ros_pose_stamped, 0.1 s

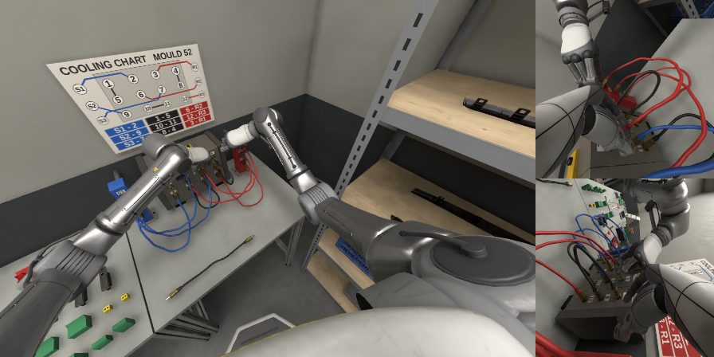R 784 -70 231, 58 30 -76, -28 95 16, 9, tips 17 32 122, 18 69 124, 7 47 80, -11 43 71. L 730 60 190, 31 13 -94, -39 92 0, 0, tips 18 -40 123, 19 -62 124, 7 -48 69, -11 -46 61. Base. Camera 134 -25 712, 65 -22 -73, -32 -95 0
right_pose: {position: {x: 0.7835, y: -0.0699, z: 0.2306}, orientation: {x: -0.107, y: 0.931, z: 0.122, w: 0.326}}
right_gripper: {position: 0.0092}
right_thumb: {thumb_x: 0.0167, thumb_y: 0.0324, thumb_z: 0.1219}
right_index: {index_x: 0.0182, index_y: 0.0691, index_z: 0.1235}
right_middle: {middle_x: 0.0068, middle_y: 0.0466, middle_z: 0.0795}
right_ring: {ring_x: -0.0110, ring_y: 0.0430, ring_z: 0.0711}
left_pose: {position: {x: 0.7302, y: 0.0600, z: 0.1899}, orientation: {x: -0.194, y: 0.966, z: 0.034, w: 0.169}}
left_gripper: {position: 0.0000}
left_thumb: {thumb_x: 0.0179, thumb_y: -0.0404, thumb_z: 0.1228}
left_index: {index_x: 0.0188, index_y: -0.0617, index_z: 0.1241}
left_middle: {middle_x: 0.0071, middle_y: -0.0485, middle_z: 0.0686}
left_ring: {ring_x: -0.0108, ring_y: -0.0463, ring_z: 0.0612}
base: {forward: 0.0000, left: 0.0000, turn_left: 0.000}

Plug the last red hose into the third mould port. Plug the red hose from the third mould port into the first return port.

right_thumb: {thumb_x: 0.0167, thumb_y: 0.0319, thumb_z: 0.1216}
right_index: {index_x: 0.0184, index_y: 0.0687, index_z: 0.1232}
right_middle: {middle_x: 0.0067, middle_y: 0.0467, middle_z: 0.0792}
right_ring: {ring_x: -0.0110, ring_y: 0.0430, ring_z: 0.0712}
left_pose: {position: {x: 0.7328, y: 0.0606, z: 0.1908}, orientation: {x: -0.194, y: 0.966, z: 0.035, w: 0.169}}
left_thumb: {thumb_x: 0.0190, thumb_y: -0.0469, thumb_z: 0.1201}
left_index: {index_x: 0.0198, index_y: -0.0557, index_z: 0.1213}
left_middle: {middle_x: 0.0071, middle_y: -0.0485, middle_z: 0.0688}
left_ring: {ring_x: -0.0107, ring_y: -0.0463, ring_z: 0.0612}
base: {forward: -0.0001, left: 0.0000, turn_left: 0.000}
